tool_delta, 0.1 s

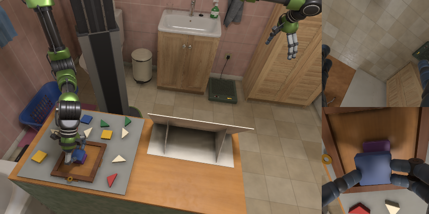R -339 822 427, 0 100 0, 17 0 99, 37, tips 0 -27 129, 12 27 131, -12 27 131. L 571 510 824, 13 99 -6, -36 10 93, 126, tips 0 75 145, 12 -74 147, -12 -74 147. Base. Camera 897, 3 75 66, 100 -3 0

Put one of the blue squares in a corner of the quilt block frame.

R471470507501500499485t500514493i500489496m500488495 L500500500 B500500500
